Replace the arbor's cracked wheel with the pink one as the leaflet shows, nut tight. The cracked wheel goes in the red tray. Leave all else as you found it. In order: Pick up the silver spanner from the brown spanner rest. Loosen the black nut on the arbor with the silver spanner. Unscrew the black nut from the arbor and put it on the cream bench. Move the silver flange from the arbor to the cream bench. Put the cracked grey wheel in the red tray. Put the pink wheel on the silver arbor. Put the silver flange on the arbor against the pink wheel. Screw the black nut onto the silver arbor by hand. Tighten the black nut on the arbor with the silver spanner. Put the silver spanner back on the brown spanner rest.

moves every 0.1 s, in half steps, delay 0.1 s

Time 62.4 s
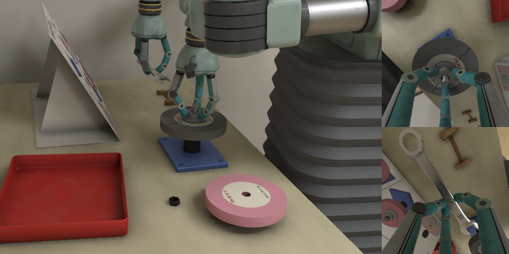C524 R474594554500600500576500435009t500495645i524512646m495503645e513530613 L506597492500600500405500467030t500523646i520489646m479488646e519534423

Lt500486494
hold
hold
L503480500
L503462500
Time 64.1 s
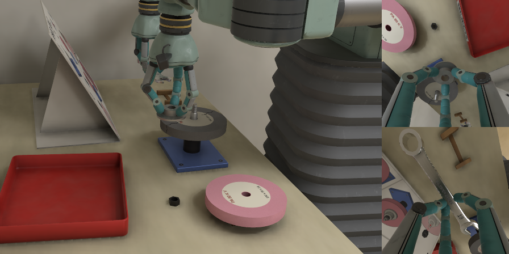C524 R474594554500600501576500435009t500495645i524512646m495503645e513530613 L492588465500600500405500467030t500522646i520489646m479488646e528526403

L489640468
L497632486
L503606494
L504576498
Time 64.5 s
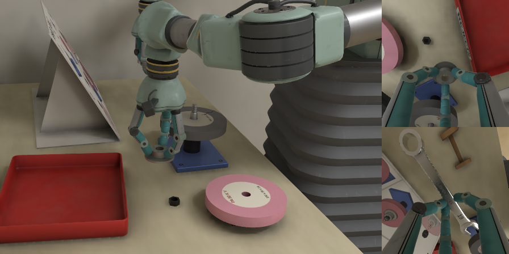C524 R474594554500600501576500435009t500495645i524512646m495503645e513530613 L489607457500600500405500467030t500522646i520489646m479488646e530538401

L503550500
L503534500
L503520500
hold
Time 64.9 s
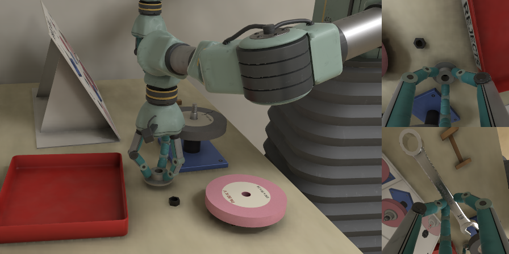C524 R474594554500600501576500435009t500495645i524512646m495503645e513530613 L489618457500600500405500468030t500522646i520489646m479488646e531544402

hold
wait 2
Lt500490496i488506495m512508494
Lt500496499i496502499m504503499
Lt500501500i501500500m499500500
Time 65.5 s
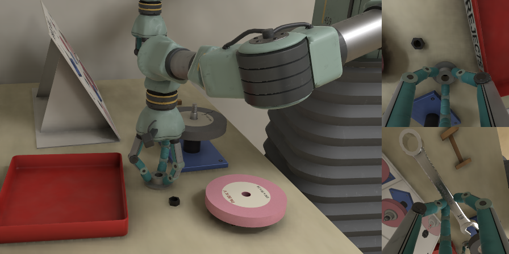C524 R474594554500600501576500435009t500495645i524512646m495503645e513530613 L489620457500600500405500468030t500522646i520489646m479488646e531545402

Lt500502500i502499500m498499500
L501498499t500503500i503498500m498499500
Lt500504500i503498500m497498500
Lt500508500i506496500m494496500
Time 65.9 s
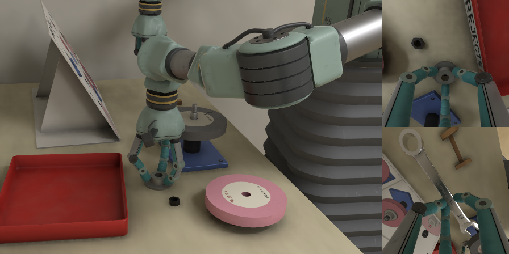C524 R474594554500600501576500435009t500495645i524512646m495503645e513530613 L489619457500600500405500468035t500525647i523487646m477487647e531545402

L503498500m495497500
hold
hold
hold
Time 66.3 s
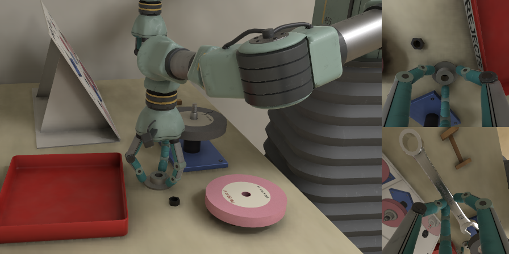C524 R474594554500600501576500435009t500495645i524512646m495503645e513530613 L489620457500600500405500467049t500533647i528484647m472484647e531545402

hold
L503476500t500501500i501499500m499499500
L503452500t500504500i503498500m496498500
L501418499t500509500i508495500m492495500
L504394498t500503500i503498500m497498500
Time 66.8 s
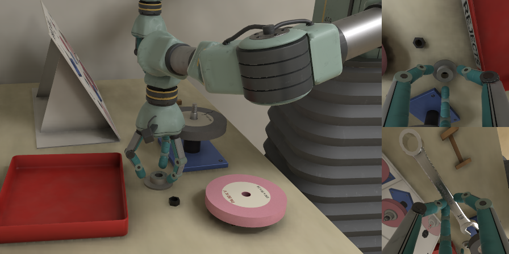C524 R474594554500600501576500435009t500495645i524512646m495503645e513530613 L489616457500600500405500468054t500535647i530482647m470482647e531544402

L506376503t500509500i508495500m492495500
L510372512t500503500i503498500m497498500
L522384535t500511500i510495500m490495500
L534406560t500503500i503499500m497499500
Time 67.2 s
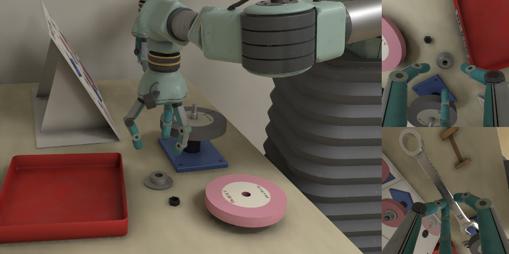C524 R474594554500600501576500435009t500495645i524512646m495503645e513530613 L489599458499600500405499467070t500543647i537478647m463478647e530534400

L549434594t500510500i509495500m491495500
L561458619t500503500i503498500m497498500
L570478638t500511500i510494500m490494500
L571488640t500503500i503498500m497498500
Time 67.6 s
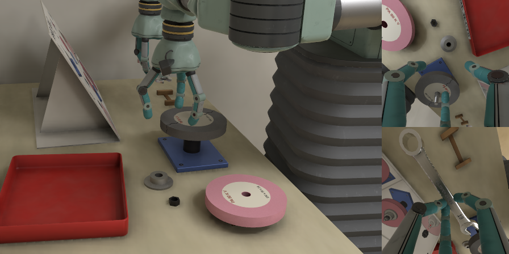C524 R474594554500600501576500435009t500495645i524512646m495503645e513530613 L497589474499600500405499468088t500552647i545474647m455474647e524527409

L564494622t500511500i509495500m491494500
L550496592t500516500i514492500m486492500
L534498557t500524500i520488500m480488500
Lt500516500i517490499m482490499
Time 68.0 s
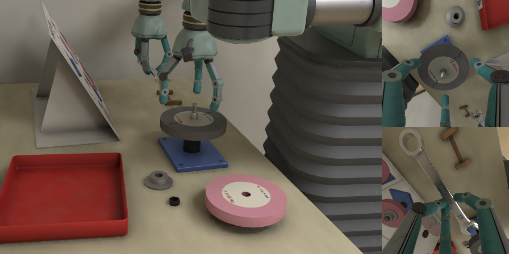C524 R474594555500600500576500435009t500495645i524512646m495503645e513530613 L504588489500600499405499467116t500567647i557467647m443467648e519528420

Lt500508500i511494499
Lt500506499
hold
Lt500502499
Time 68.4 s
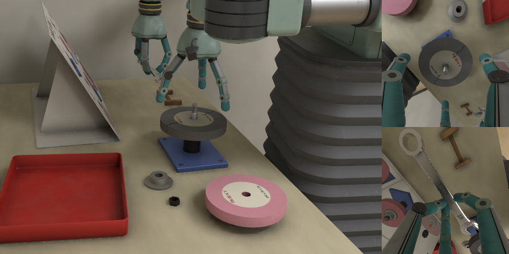C524 R474594554500600501576500435009t500495645i524512646m495503645e513530613 L506588492500600500405500467142t500582647i571459646m429459646e518529423

hold
Lt500503498i504498498m496498498
Lt500513492i512493493m488493493
Lt500522485i520489486m481489486
Lt500522483i520488484m480488484
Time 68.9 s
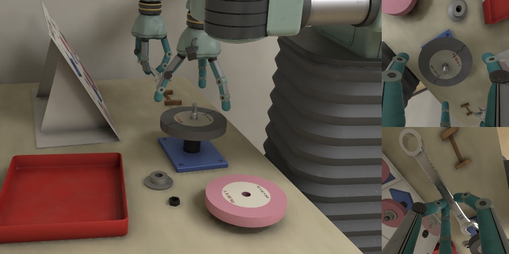C524 R474594555500600500576500435009t500495645i524512646m495503645e513530613 L506588492500600500405500468142t500587644i575457645m425457644e518529423

hold
hold
Li503498497
hold
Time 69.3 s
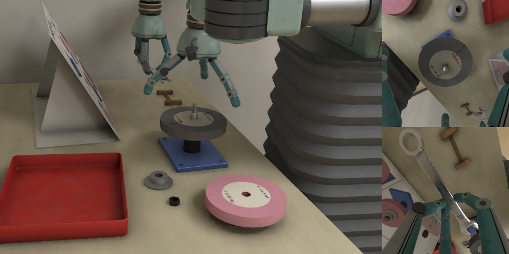C524 R474594554500600500576500435009t500495645i524512646m495503645e513530613 L506588492500600500405500468142t500609627i594446630m406445629e518529423

Lt500496504i496503503m504503503
L503510497t500495504m505503503
L503524497t500491507i495503503m505503503
L503536497i495503503m505503503
L503544497t500495504i495502503m505503504
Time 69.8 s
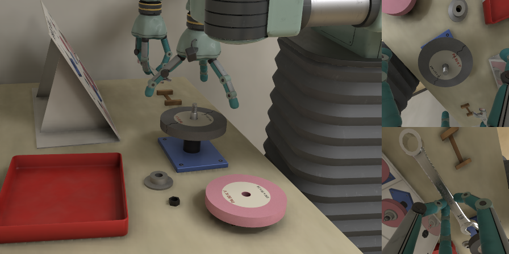C524 R474594555500600500576500435009t500495645i524512646m495503645e513530613 L506590492500600500405500468142t500602633i589449633m412449634e518531423

L503548497500498500500t500497503i495503504m505503504
L504550498t500497503i495503504m504502504
L501552499t500496503m504502503
L504550498t500495503i496502503
